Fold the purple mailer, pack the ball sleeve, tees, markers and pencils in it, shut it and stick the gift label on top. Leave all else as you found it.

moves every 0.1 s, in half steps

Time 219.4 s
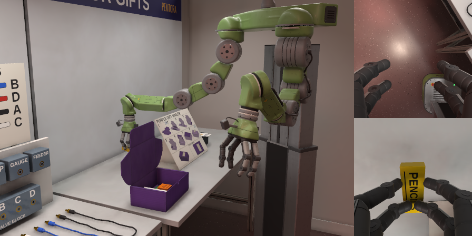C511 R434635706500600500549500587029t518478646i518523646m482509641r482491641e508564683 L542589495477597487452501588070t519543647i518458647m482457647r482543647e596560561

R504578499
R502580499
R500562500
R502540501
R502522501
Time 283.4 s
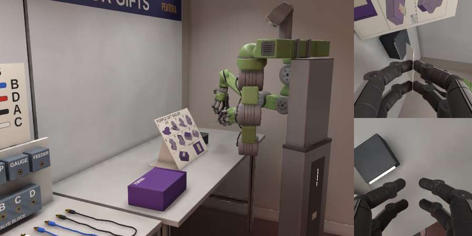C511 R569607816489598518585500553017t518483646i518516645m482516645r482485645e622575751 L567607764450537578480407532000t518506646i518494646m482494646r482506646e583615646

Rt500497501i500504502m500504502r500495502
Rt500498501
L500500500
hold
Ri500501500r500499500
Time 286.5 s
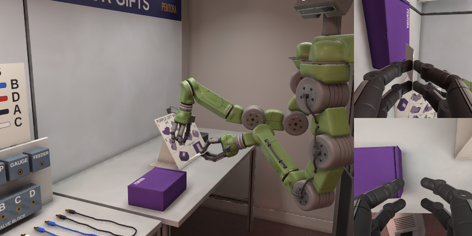C511 R500607639481598509541500591023t518480647i518520647m482520647r482480647e581575614 L527608595415537538466407515000t518506646i518494646m482494646r482506646e607615506

hold
hold
hold
hold
hold
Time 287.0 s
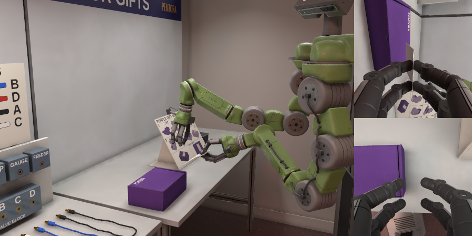C511 R500607637481598508540500592023t518480647i518520647m482520647r482480647e581575613 L527608593415537537466407515000t518506646i518494646m482494646r482506646e608615504

hold
hold
hold
hold
hold
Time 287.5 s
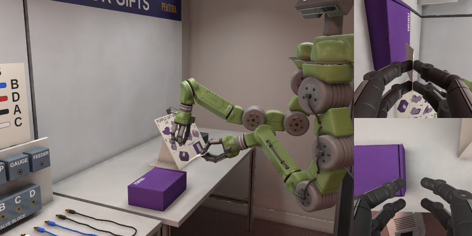C511 R500607636481598508540500592023t518480647i518520647m482520647r482480647e581575613 L527608592415537537466407515000t518506646i518494646m482494646r482506646e608615504

hold
hold
hold
hold
R487506500 L461506505
R470514504 L419512514
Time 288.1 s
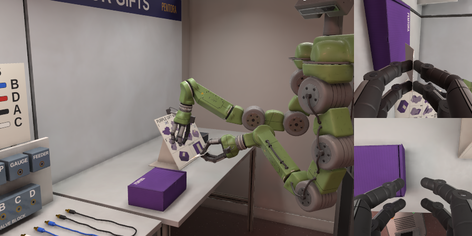C511 R500607636481598508540500592023t518480647i518520647m482520647r482480647e580575613 L527608593415537537466407515000t518506646i518494646m482494646r482506646e607615505

R456518508 L390516518
R452520509 L384520518
R452522507 L384520518
R455520505 L392522518
R459518505 L411530519
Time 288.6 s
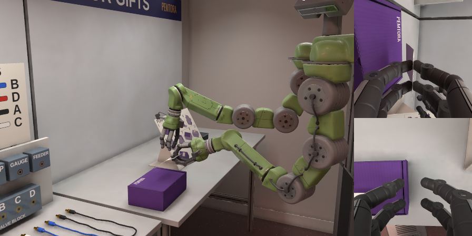C511 R486613638482598508540500592023t518480647i518520647m482520647r482480647e570573615 L494614598415538536466407515000t518506646i518494646m482494646r482506646e595614519

R461516499 L433540522
R459518469 L462546516
R455520434 L484546506
R449524412 L498540499
R444524402 L506534495
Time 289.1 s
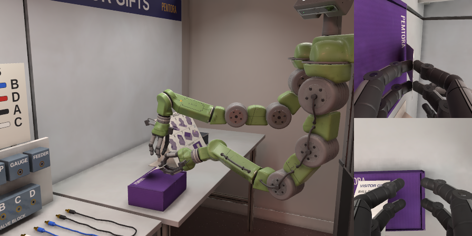C511 R474619628482598508540500592024t518480647i518520647m482520647r482480647e561571611 L484625601415537537466407515000t518506646i518494646m482494646r482506646e590613523

R445526404 L508528494
R451530412 L507522496
R470536441 L504512499
R490540470 L504504499
R503540490
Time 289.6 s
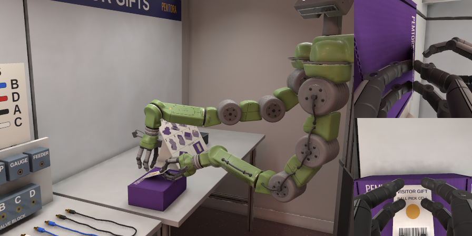C511 R464627610482598509540499592024t518480647i518520647m482520647r482480647e553567602 L485630600415537537466407515000t518506646i518494646m482494646r482506646e591614521

R507538496
R507534498
R505530497 Lt500493496i500509496m500510495r500488494
R502516499 Lt500497499i500503499m500503499r500496498
R504516499 Lt500501500i500499500m500499500r500501500
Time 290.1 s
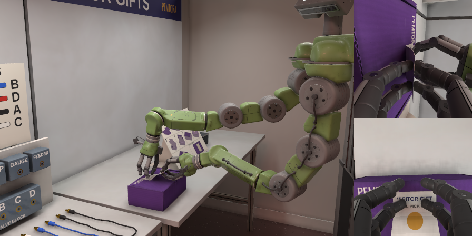C511 R464635609481598508540500592024t518480647i518520647m482520646r482481646e554570602 L485630601415537537466407515000t518506646i518494646m482494646r482506646e591614521

Lt500501500i500499500m500499500
Lt500502500i500498500m500498500r500502500
Rr500498501 Lt500502500i500498500m500498500r500502500
Lt500506500i500494500m500494500r500506500
Lt500510500i500490500m500488500r500511500
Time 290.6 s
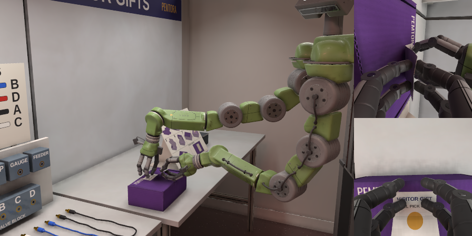C511 R464635609481598508540500592024t518480647i518520647m482520646r482481646e553569602 L485630600415537537466407515003t518510646i518490646m482491646r482509646e591614521

Lm500486500
Lm500488500
Rr500497501 Lm500491501
hold
Rm500499502r500497502 Lm500498501
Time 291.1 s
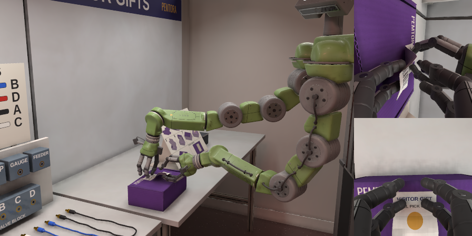C511 R464635609481598508540500592024t518480647i518520647m482520646r482481646e553569602 L485630600415537537466407515021t518518646i518481646m482476646r482518646e591614521

Lt500501500
Rr500497502 Lm500501500
Lm500502500
Rr500497501 Lm500503500
Lm500503500
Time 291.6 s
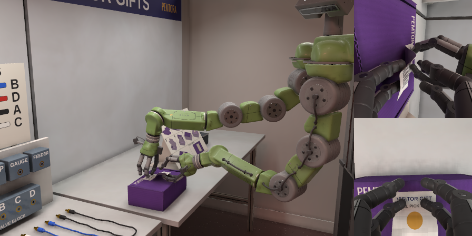C511 R464635609481598508540500592024t518480647i518520647m482519647r482481647e553569602 L485630600415537537466407515022t518519646i518481646m482477647r482519646e591614521

Rm500501501 Lm500503500
Rr500496501 L499500502m500503500
L498500501
hold
hold
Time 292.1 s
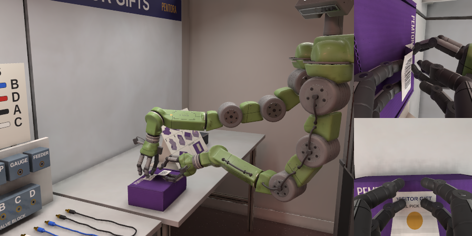C511 R464635609481598508540500592024t518480647i518520647m482519647r482480646e553569602 L485630601415537537466407515022t518519646i518481646m482481646r482519646e591614522

hold
Rm500502501 L507496496
L517492492m500500501
L522492490
L524488488
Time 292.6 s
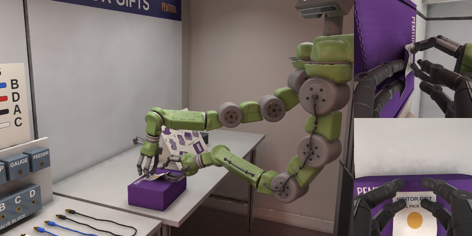C511 R464635609481598508540500592024t518480647i518520647m482520646r482481646e553569602 L487629599415537536466407515022t518519646i518481646m482477649r482519646e593615520

L535480481m500505497
L539476468m500506497
Rr500496502 L521472444m500507496
L499472427m500506497
Rm500503502 L491482447m500503498
